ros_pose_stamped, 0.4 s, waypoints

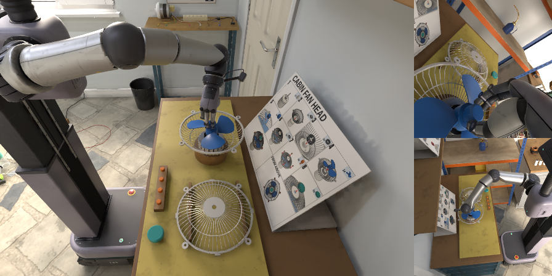R 533 -100 161, 0 0 -100, -32 -95 0, 21, tips 11 21 104, 20 55 105, 6 55 105, -8 34 49. Base. Camera 484 -657 630, 4 72 -69, 100 -5 1
pose: {position: {x: 0.5332, y: -0.1002, z: 0.1607}, orientation: {x: -0.987, y: 0.162, z: 0.000, w: 0.002}}
gripper: {position: 0.0210}
thumb: {thumb_x: 0.0108, thumb_y: 0.0212, thumb_z: 0.1043}
index: {index_x: 0.0204, index_y: 0.0550, index_z: 0.1051}
middle: {middle_x: 0.0057, middle_y: 0.0547, middle_z: 0.1050}
ring: {ring_x: -0.0083, ring_y: 0.0340, ring_z: 0.0495}
base: {forward: 0.0000, left: 0.0000, turn_left: 0.000}

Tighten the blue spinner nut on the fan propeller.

pose: {position: {x: 0.5339, y: -0.0999, z: 0.1610}, orientation: {x: -0.794, y: 0.608, z: 0.000, w: 0.002}}
gripper: {position: 0.0061}
thumb: {thumb_x: 0.0153, thumb_y: 0.0325, thumb_z: 0.1017}
index: {index_x: 0.0196, index_y: 0.0505, index_z: 0.1040}
middle: {middle_x: 0.0050, middle_y: 0.0496, middle_z: 0.1031}
ring: {ring_x: -0.0083, ring_y: 0.0345, ring_z: 0.0479}
